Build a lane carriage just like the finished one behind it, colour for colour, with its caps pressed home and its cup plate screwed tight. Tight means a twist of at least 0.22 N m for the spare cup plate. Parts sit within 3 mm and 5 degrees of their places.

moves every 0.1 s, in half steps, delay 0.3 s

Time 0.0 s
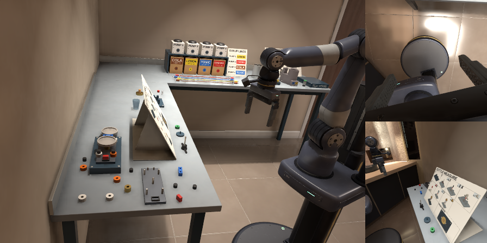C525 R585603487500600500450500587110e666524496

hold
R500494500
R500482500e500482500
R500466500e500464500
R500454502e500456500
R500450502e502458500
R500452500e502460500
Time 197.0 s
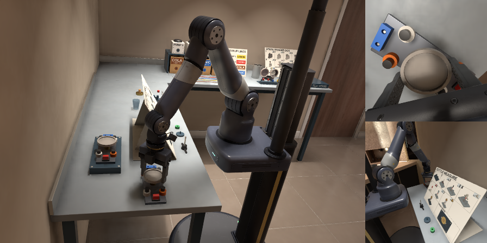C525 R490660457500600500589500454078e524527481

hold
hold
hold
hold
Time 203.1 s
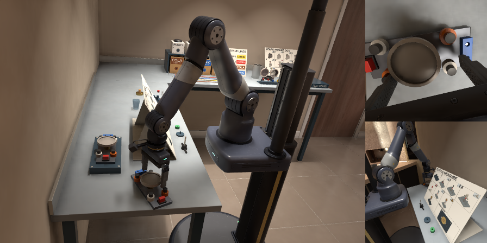C525 R490660457500600501435499576110e524527481

hold
hold
hold
hold
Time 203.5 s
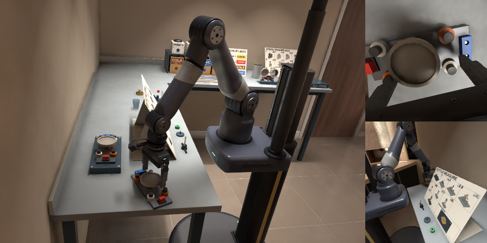C525 R490660457500600500439499579110e524527481

R501494502
R501490502
R501488502
R501488502
R501488502
R501488502
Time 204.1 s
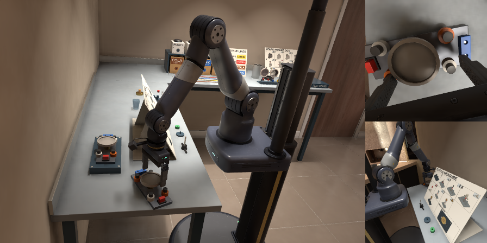C525 R490659457500600500439499579110e524527482

hold
hold
hold
R501498502500480500500
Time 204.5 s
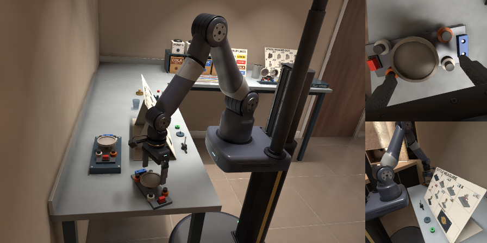C525 R490656457500600500439499579110e526525483

R502498499500446500500
R502498499500424500500
R501498502500436500500
R501498504500470500500
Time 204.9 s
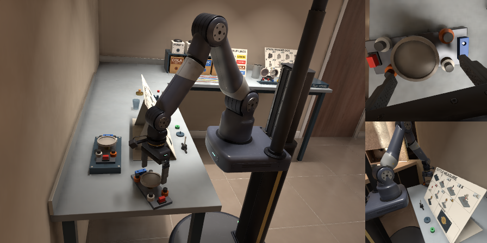C525 R490656457500600501430499571110e526525483

hold
R501500502
hold
hold
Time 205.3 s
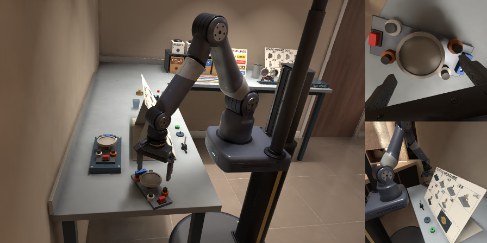C525 R490656457500600501409500541110e526525483

hold
R501500502
R500506500
R500510500
R501510502
R501510504
R503510503
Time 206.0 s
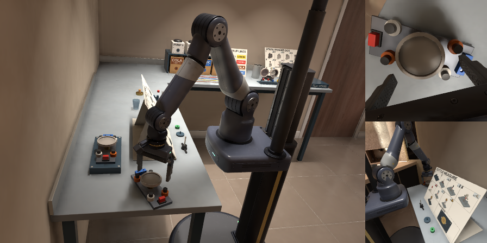C525 R490657457500600501409500541110e526525482

R503508501
hold
hold
R501500502500500500494
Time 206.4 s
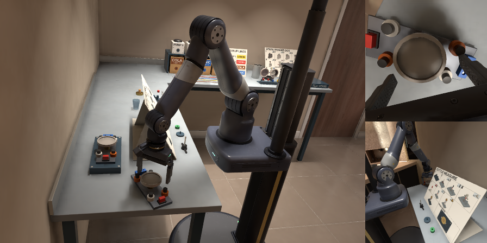C525 R490659457500600501409500541110e524527481

hold
R501500502499500498494
R501500502497500499494
R501500502498500501494
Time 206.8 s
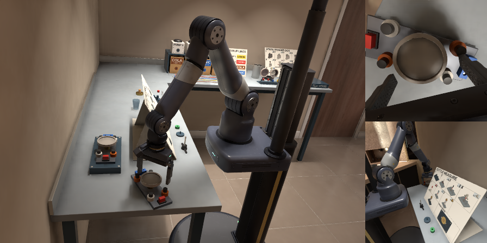C525 R490660457499600501409499541107e524527481

R503500501500500500494
R503498501500500500494
R503498501500500500494
R501498502500500500494
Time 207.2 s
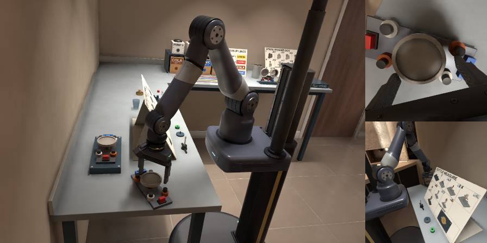C525 R490660457499600500409499542096e524527481

R501498502500500500494
R501500502500500500494
R501500502500500500494
R501498502500500500494
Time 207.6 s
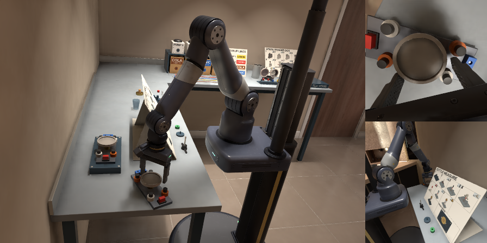C525 R490660457499600500409499542084e524527481

R498498501500500500494
hold
R498498501498500501494
hold
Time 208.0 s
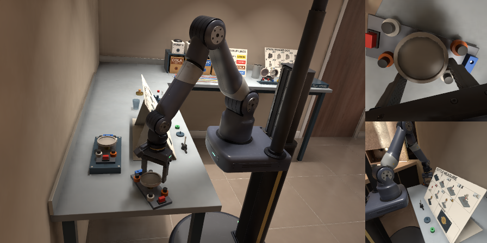C525 R491660457500600501409499541073e524527481

R501498502
hold
hold
R501498502500512500500
R500498500500534500500
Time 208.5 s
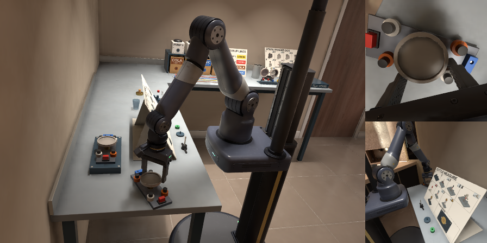C525 R491660457499600500409499541072e524527481

R498498501500550500504
R500498500501554502500
R500498500499552503504
R500498500499532503500
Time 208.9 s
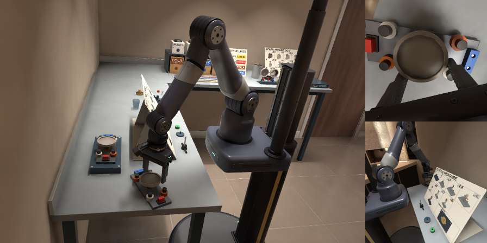C525 R491660457500600501417500556071e524527481

R501498504500512500504
hold
hold
hold
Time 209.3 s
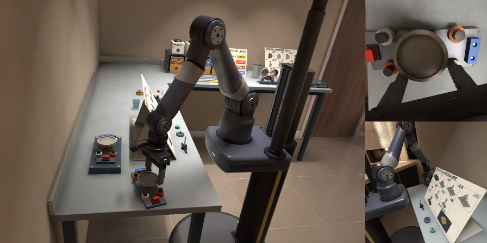C525 R491660457499600500436499577069e524527481

hold
R501498504500502500540
R501498504500502500540
R501498504502502499535
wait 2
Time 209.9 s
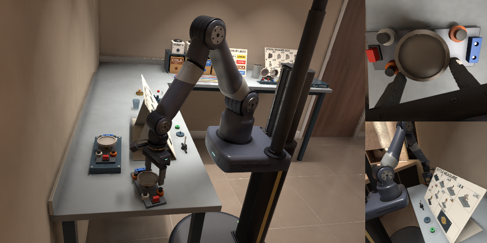C525 R491660457499600500437499578079e524527481

R499502498498500501500
R499502498
hold
hold
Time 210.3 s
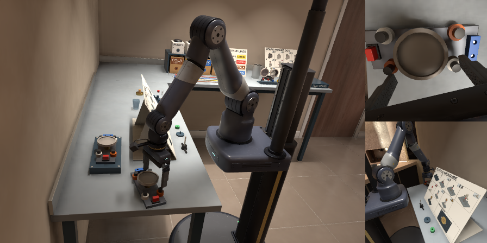C525 R491660457500600501437499578109e524527481

R500496500
R500492500
R500488500
R500482500
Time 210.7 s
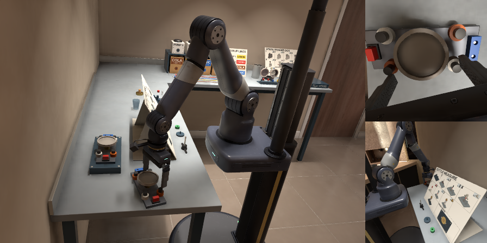C525 R491660457500600501437499578109e524527481

R501474502
R501470502
R497470499500506500500
R492472495498512501494
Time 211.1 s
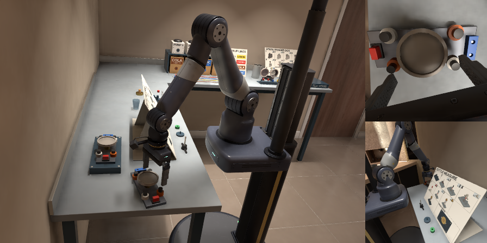C525 R491656457499600501437499578110e526525482

R485478489498520501500
R480486486500524500491
R481492488499522498500
R484494491500520500494
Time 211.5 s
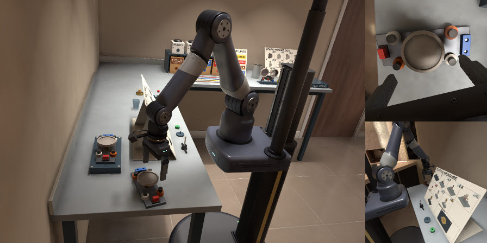C525 R490650456499600500442500582110e529522484

R489494493500514500500
R496496495500508500500
R498498501
hold
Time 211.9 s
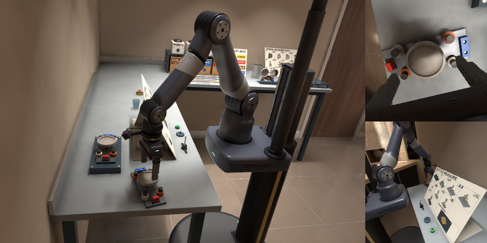C525 R485649453499600500457500590099e528523484

R501498502
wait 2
R501498502500498500500
R501500502500494500500
R501500502498488501500
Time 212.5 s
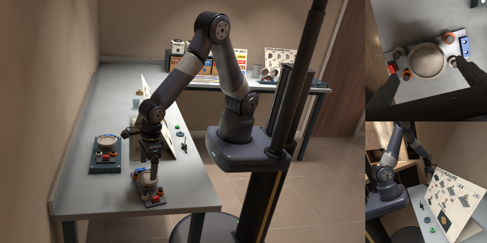C525 R485648453500600500459500591099e528523484

R501502502498482501500
R501502502500476500500
R503502501500472500500
R503504501500468500500
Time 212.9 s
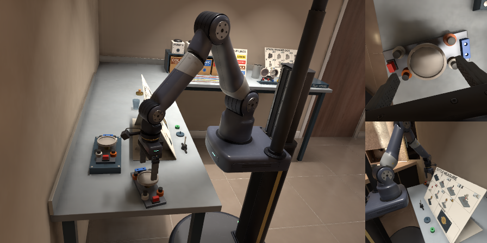C525 R485649453500600500454500589099e528523484

R503504503500468500497
R501504502500466500500
R501504502500466500500
R501504502500466500500
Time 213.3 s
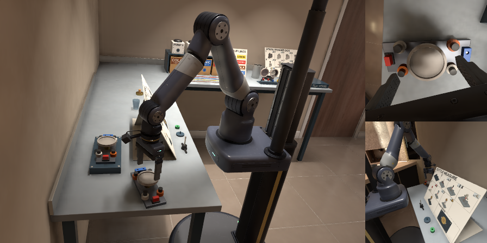C525 R485650453500600500434500575099e527524483

R501504504500466500500
R501504504500466500500
R501504502500466500500
R501504502500466500500
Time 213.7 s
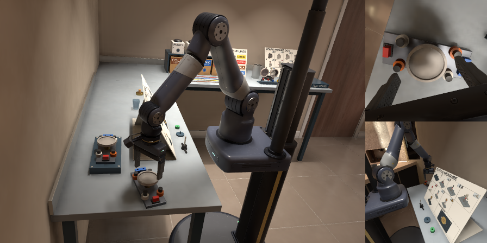C525 R485651453500600500417500556096e527524483

R503504501500466500497
R503502501500466500497
R501502502498466501500
R501504502498466501500
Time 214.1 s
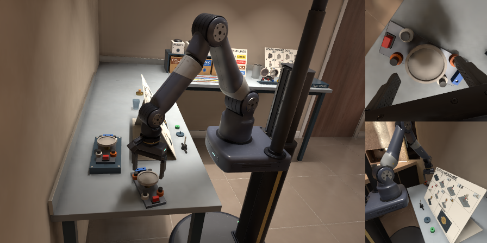C525 R485652453500600500405500532096e526525482

R501506504500466500500
R503504503500466500500
R501504502500466500500
R501504502500466500500
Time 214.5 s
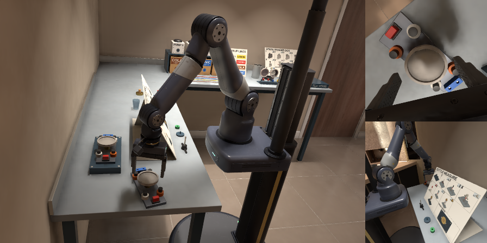C525 R485653453500600499400500510093e526525482

R501506502500466500500
R501508504500470500500
R501512502500474500500
R501514502500484500500
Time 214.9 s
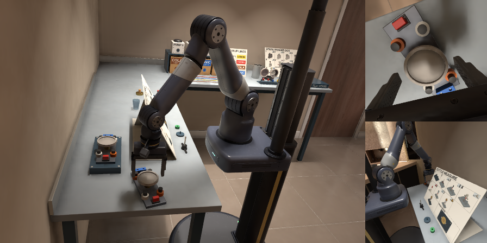C525 R485654453500600500402500480093e525526482

R503514501
R503512501
R501506502
R501502502
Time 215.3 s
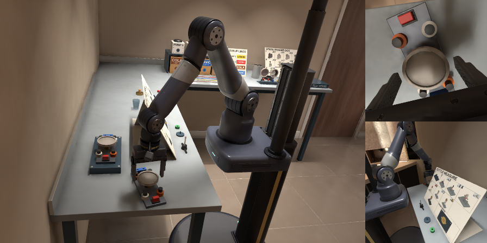C525 R485657453500600500406500465093e523528481

hold
hold
R501498502
R501498502500500500486
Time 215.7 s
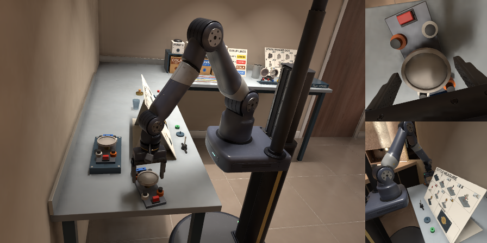C525 R485659453500600500406500465093e522529480

hold
R500498504
hold
hold
R503498501498500501460
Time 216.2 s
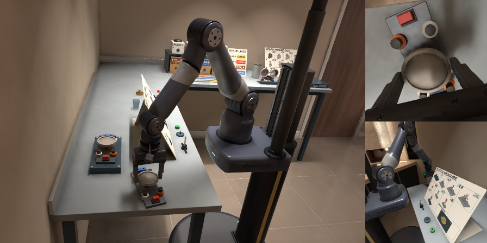C525 R485659453500600500406500465079e522529480

R501498502498500501460
R501498502500500500490
R501498502501500502490
R501498502501500502490
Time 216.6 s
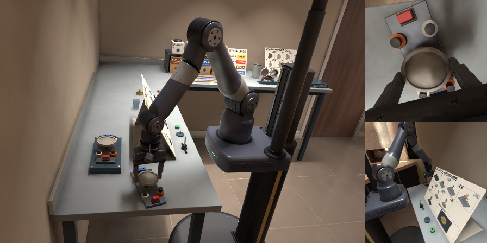C525 R485659453501600500406500465078e522529480

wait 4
R501500502
R501504502
R501508502
R501510502
hold
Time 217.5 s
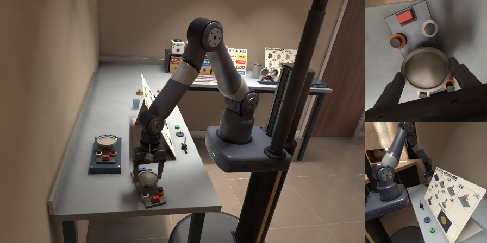C525 R485659453500600500406500465078e522529480

R501508502
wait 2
R501508502498502501500
R501508502498504501500
R501508502500506500500
R501508502500508500500
R501508502500512500500
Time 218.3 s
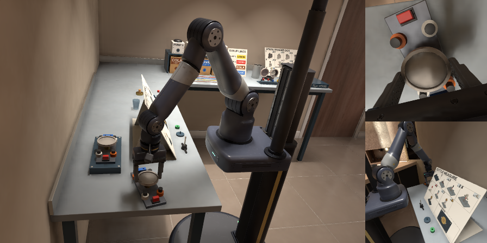C525 R485659453500600500406500465078e522529480

R501508502500514500500
R501508502501516502500
R501508502501516502500
R501508502500516500500
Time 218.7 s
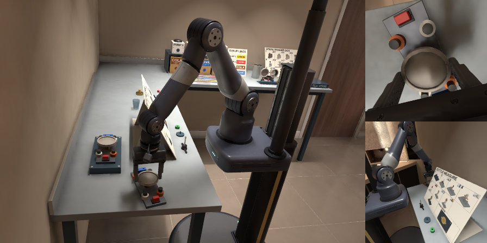C525 R485659453500600500405500470078e522529480

R501508502498516501500
R501508502498516501500
R501508502500516500500
R501508502500516500500
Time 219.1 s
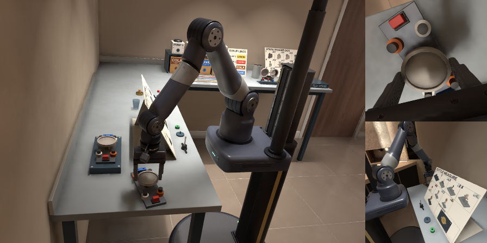C525 R485659453500600500402500482078e522529480

R501508502501516502500
R501508502501516502500
R501508502500516500500
R501508502500516500500
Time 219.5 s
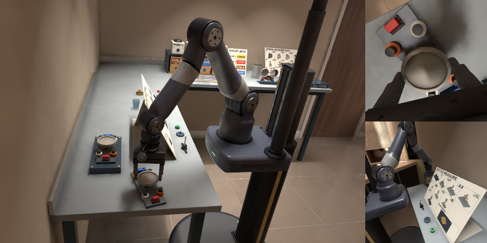C525 R485659453500600500400500494078e522529480

R501508502500516500500
R501508502500516500500
R501510502500516500500
R501508502500516500500
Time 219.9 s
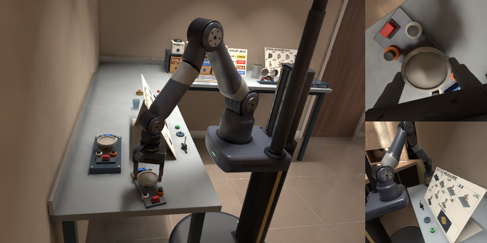C525 R485659453500600500400500506078e522529480

R501508502500516500500
R501508502500516500500
R501508502500516500500
R501508502500516500500
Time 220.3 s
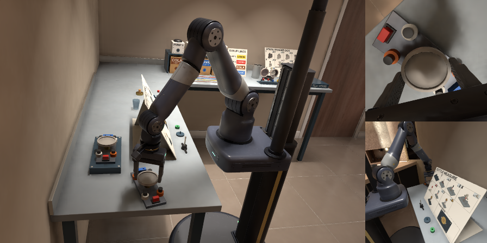C525 R485659453500600500401500516078e522529480

R501510502500516500500
R501508502500516500500
R501508502500516500500
R501508502500516500500
